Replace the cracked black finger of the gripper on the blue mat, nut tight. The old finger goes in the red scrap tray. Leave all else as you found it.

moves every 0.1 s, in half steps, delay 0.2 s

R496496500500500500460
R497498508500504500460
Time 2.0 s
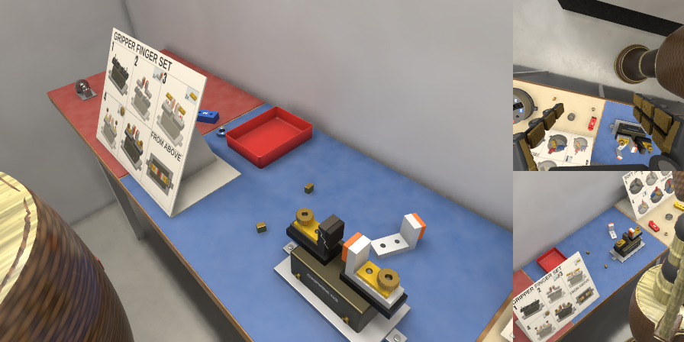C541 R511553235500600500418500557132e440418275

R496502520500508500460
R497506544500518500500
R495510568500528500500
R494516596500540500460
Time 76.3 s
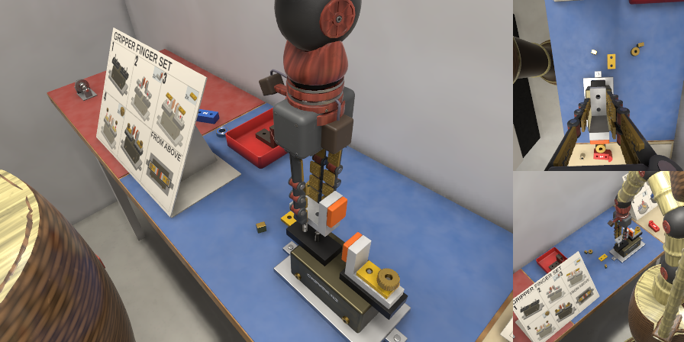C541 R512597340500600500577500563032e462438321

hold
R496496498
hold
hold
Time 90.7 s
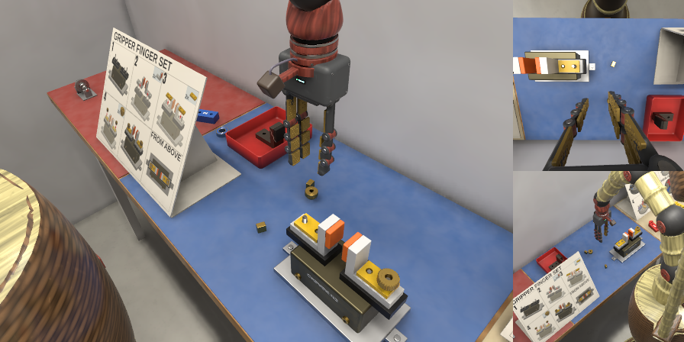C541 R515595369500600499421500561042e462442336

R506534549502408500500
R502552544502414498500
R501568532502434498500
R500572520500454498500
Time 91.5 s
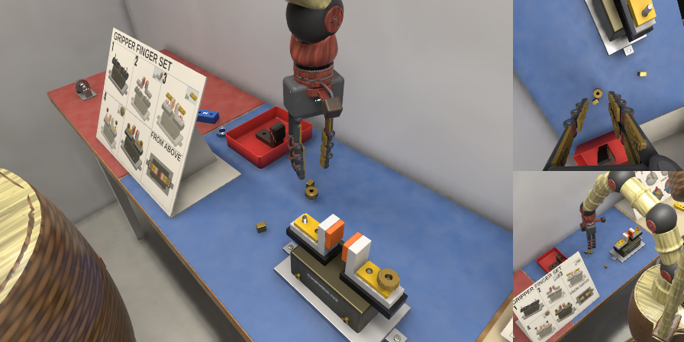C541 R517615383499600499404499470042e470459349

hold
hold
R498496500
hold
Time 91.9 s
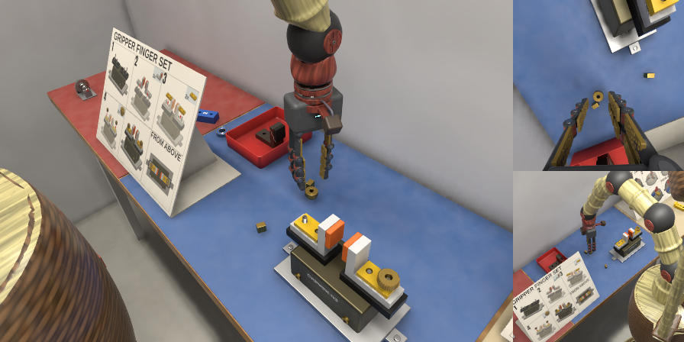C541 R517620383500600500405500470042e471462349

hold
R498510500
R498524500
R498540500
R500546500
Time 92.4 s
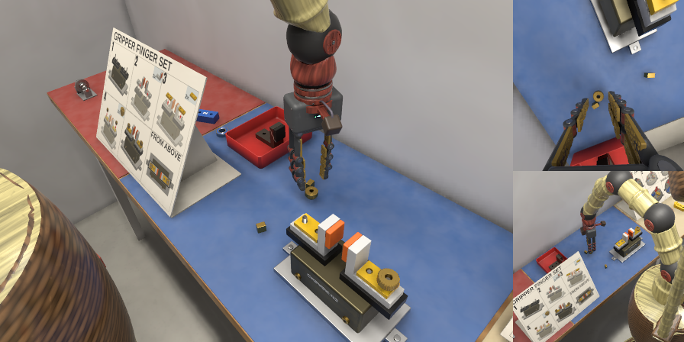C541 R517621383500600500405500470042e472464350

R498538500
R496524498
R498508500
hold
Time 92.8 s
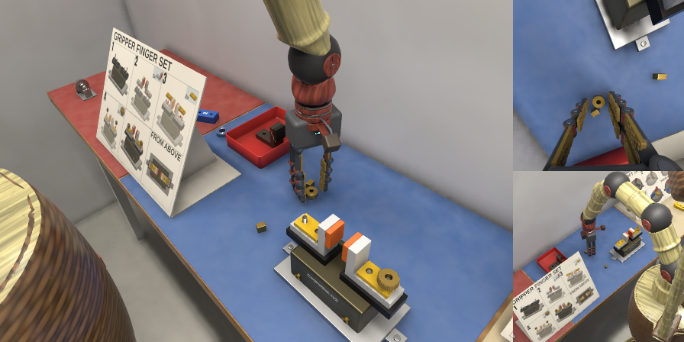C541 R517630384500600500405500470042e475470352

hold
R498496500500500500472
hold
hold
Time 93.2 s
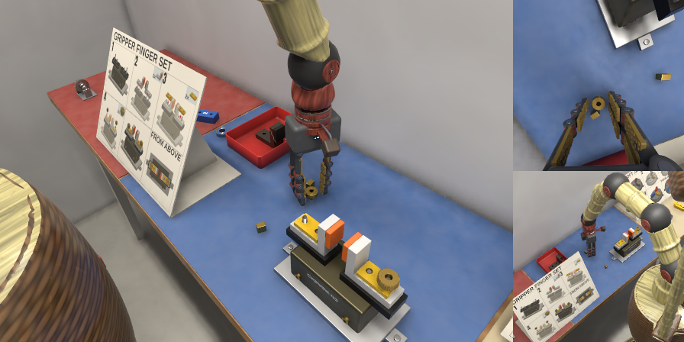C541 R517631384500600500405500470042e475471352

R496496498
hold
hold
hold
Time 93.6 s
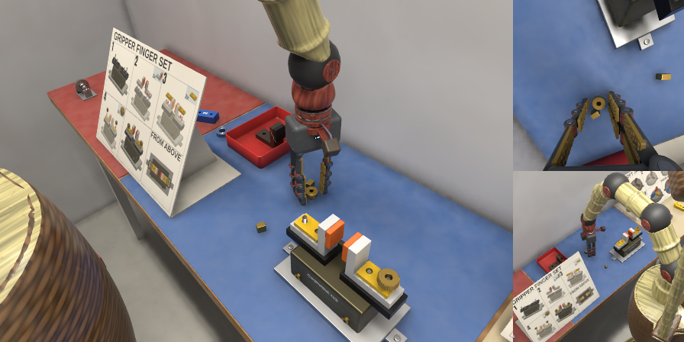C541 R517631384500600500405500470034e475470352

hold
hold
hold
R498494500
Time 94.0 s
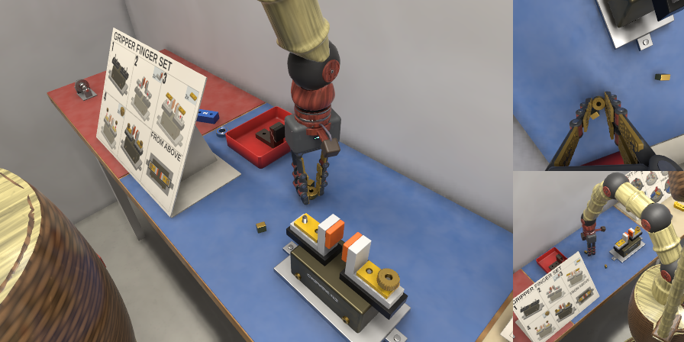C541 R517631383500600500405500470026e475470352

R498484500
R498470498
R496454498
R494446498
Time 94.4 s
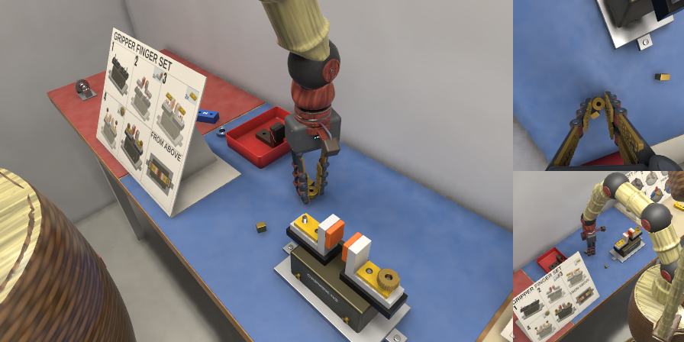C541 R517629384500600500405500470026e474468351

R496452500
R498468500
R498486500
R498494500
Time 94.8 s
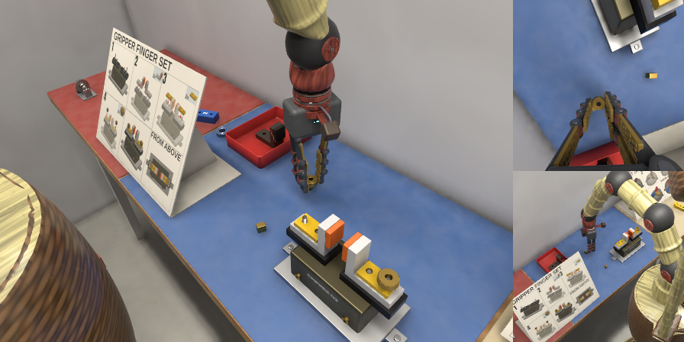C541 R517620383500600500405500470026e471462349

hold
hold
hold
hold
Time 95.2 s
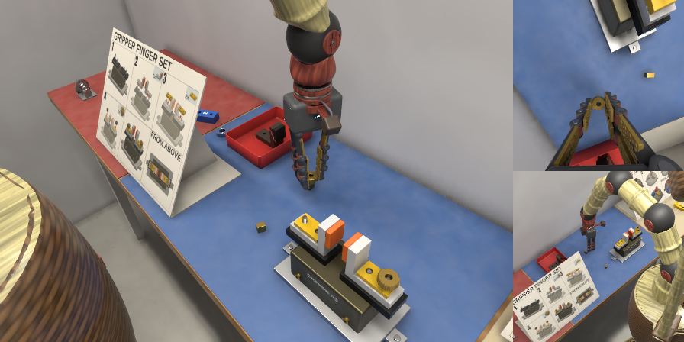C541 R517620383500600500405500470026e471462349

R498482498
R498466496
R499434492500498500500
R495410484500494500500
R495398463500488500500
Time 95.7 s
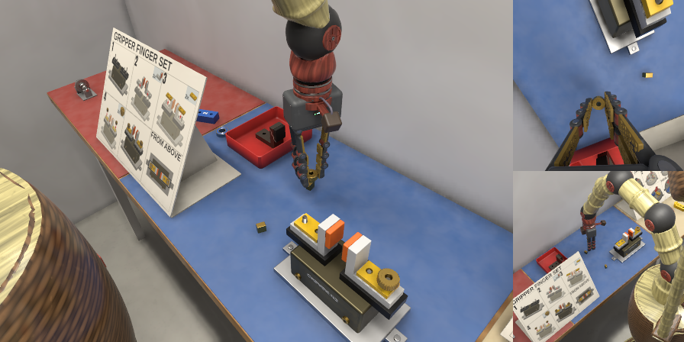C541 R517616383500600500405500470026e469457347

R487408437500484502500
R481436408500476502500
R477462388498470500500
R473486384498468500500
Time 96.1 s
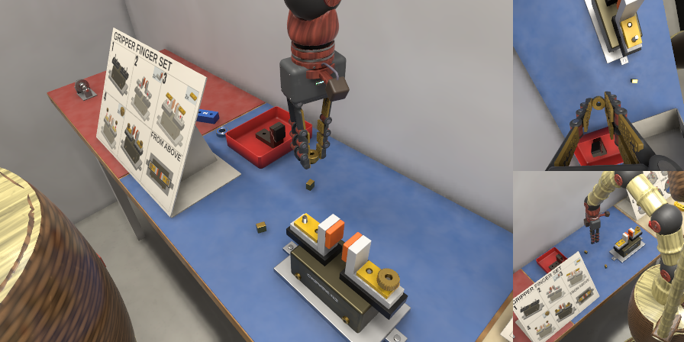C541 R515597374500600501408501462026e462442337

R476492394498472500500
R481498410498476502500
R486498429498480500500
R490506451498486500500
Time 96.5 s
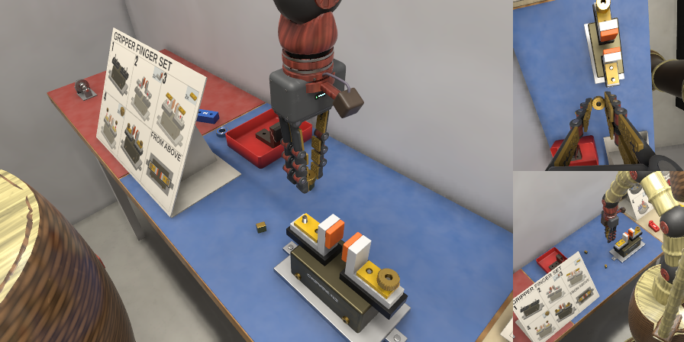C541 R511595352500600501417501444026e460437325

R492512471498492500500
R495516488
R496514496
R498508500
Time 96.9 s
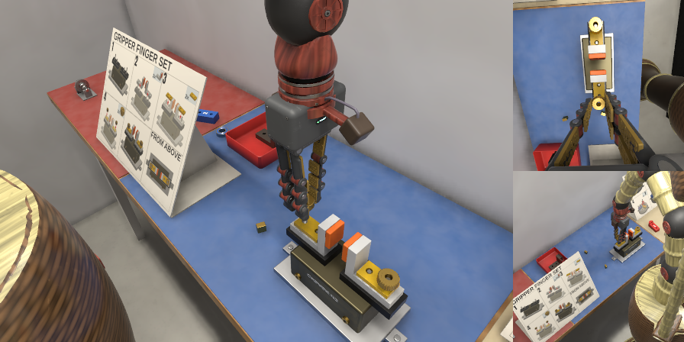C541 R509597343499600500423500437026e461437322

hold
hold
hold
R498502500
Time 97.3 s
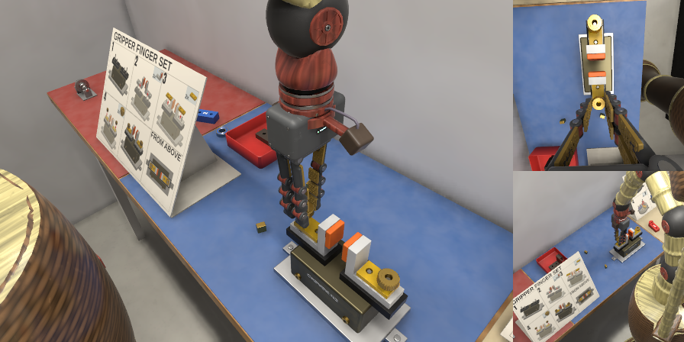C541 R509599343500600500423500437026e462438322

R498508500
R498510500
R496510500
R496510500
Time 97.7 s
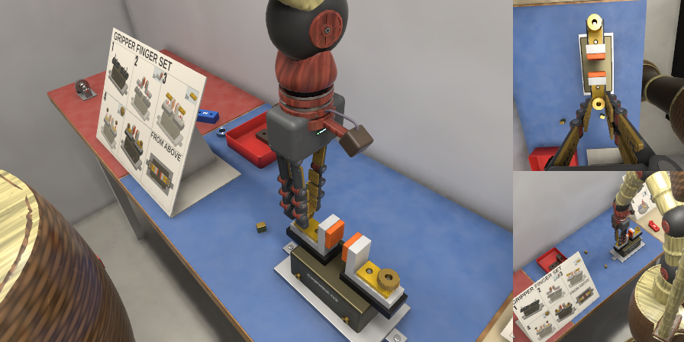C541 R510600343500600500423500437026e463439323

R496508500
hold
hold
R498506500500514500500
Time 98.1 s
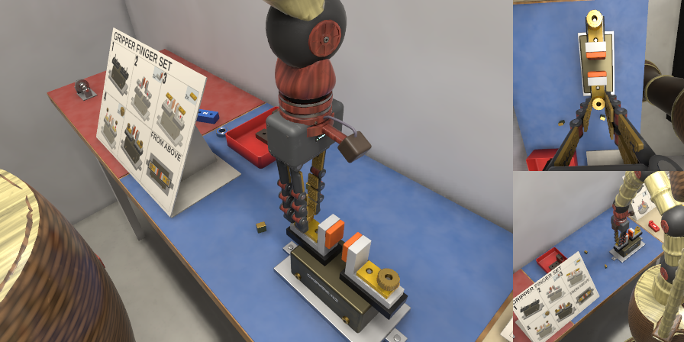C541 R509602343500600500423500437026e463440323

R498508500500534500500
R498508500500566500500
R498508500500594500500
R500508500500608500500
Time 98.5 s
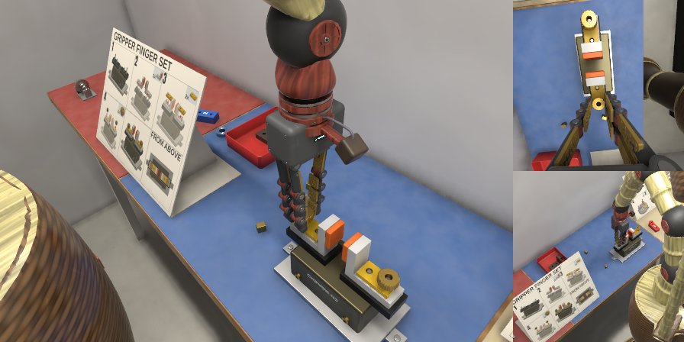C541 R509602343500600500414500449026e464441324

R500508500500610500500
R498508500500610498500
R498508500500612498500
R498506500500612500500
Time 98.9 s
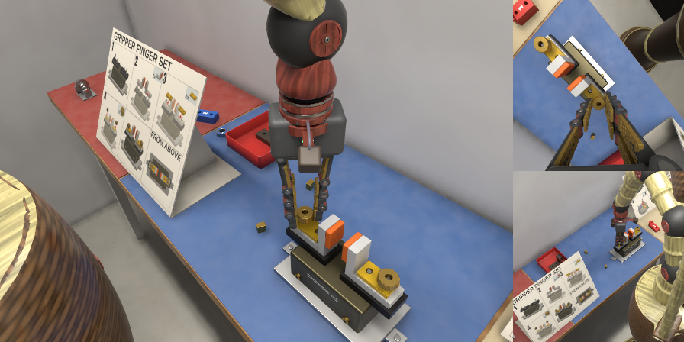C541 R509602343500600500402500520026e464441324

R498506500500612500500
R498506502500612498500
R498506502500612498500
R498506502500610498500
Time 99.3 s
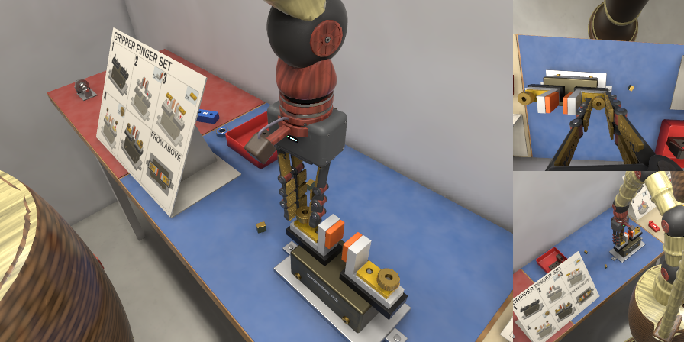C541 R510602343499600500444500583026e464441324

R498504502500610498500
R498504502500612498500
R498504502500612498500
R498504502500612498500
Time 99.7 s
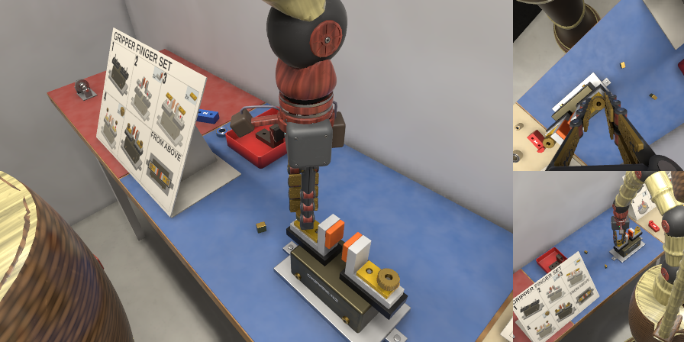C541 R510602343500600500517500599026e464441324

R498504502500612498500
R498504502500612498500
R498504502500610500500
R498504502500610500500
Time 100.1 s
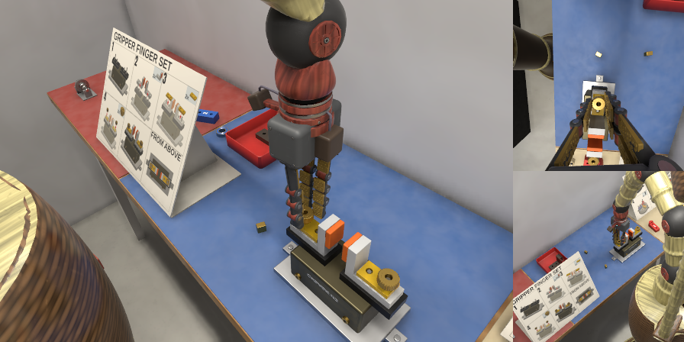C541 R510602343500600500581500558026e463441324

R498504500500612498500
R500504500500612498500
R500504500500612498500
R500504500500610498500
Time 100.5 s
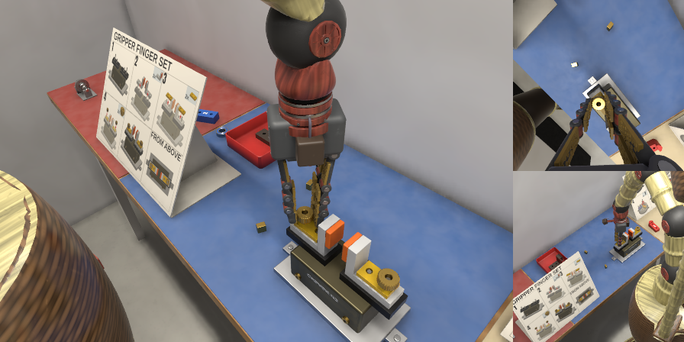C541 R509602343500600500599500486026e463441324

R500506500500604500514
R498506500500568500509
R498506500500530498500
hold
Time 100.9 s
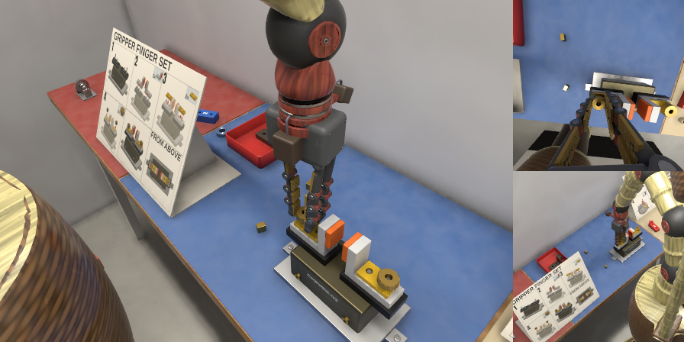C541 R509602343499600500564500423026e464441323

hold
hold
hold
hold
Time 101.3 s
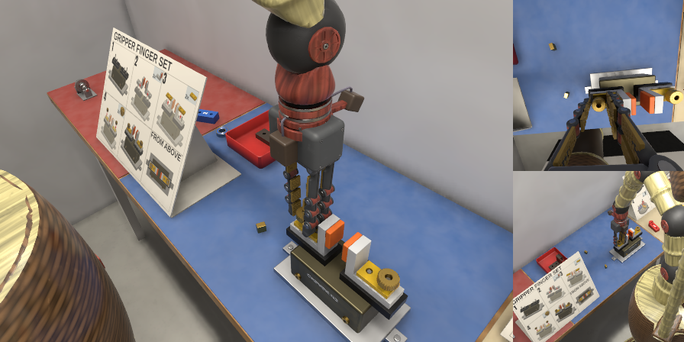C541 R510603343500600500560500420035e464442324

hold
R498496500
hold
hold
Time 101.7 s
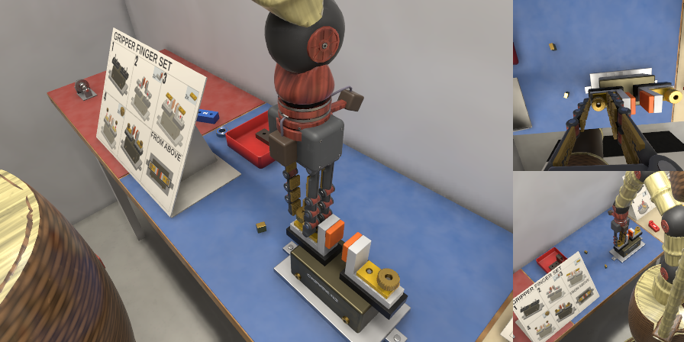C541 R509603343500600500560500420035e464441324

R496494500500484500500
R496492498500464500500
R496492498500432500500
R496494500500404500500
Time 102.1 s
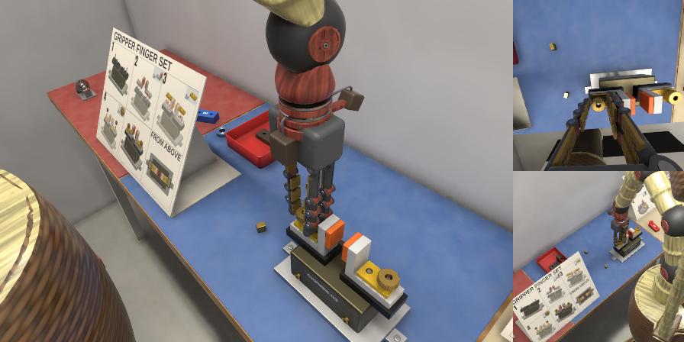C541 R510603343500600500565500424035e463441323

R498496502500388500500
R498496502500386500500
R498498500500386500500
R498498498500384500500
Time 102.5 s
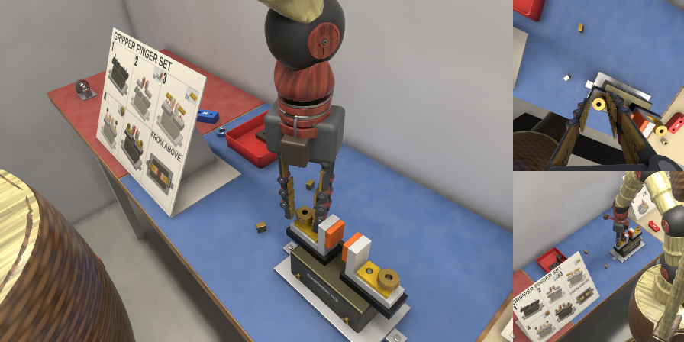C541 R510602343500600500598500481035e463441323

R496498498500384500500
R498496500500384500500
R498496500500386500500
R498496500500386500500
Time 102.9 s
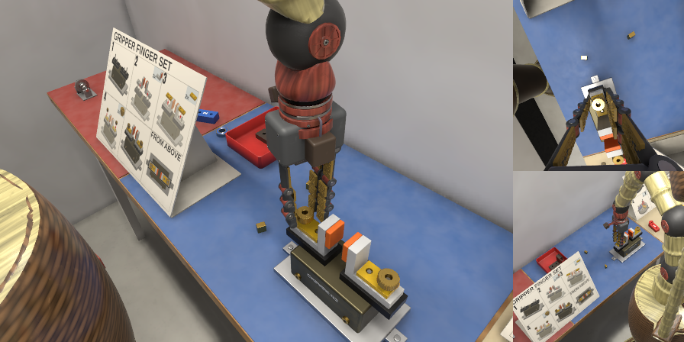C541 R510602343500600500582500558035e463441323

R496498498500386500500
R496496500500384500500
R498496500500384500500
R498496500500384500500
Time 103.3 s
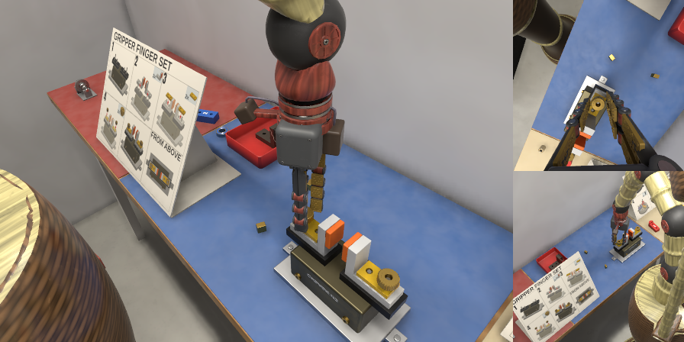C541 R510602343500600500515500599035e463441323

R498498498500386500500
R496498500500386500500
R496496500500386500500
R496496500500384500500
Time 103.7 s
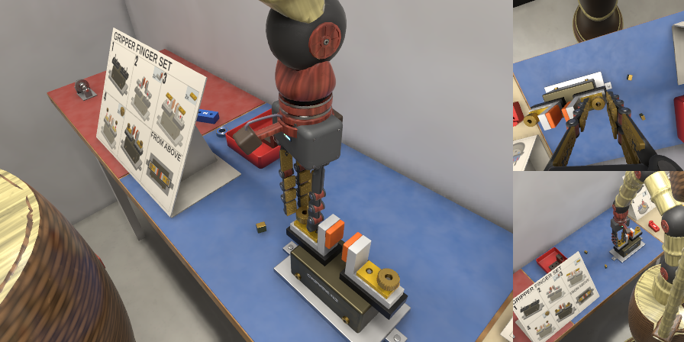C541 R510602343500600500439500579035e463441323

R498496500500384500500
R498498500500384500500
R498496500500386500500
R498496498500386500500
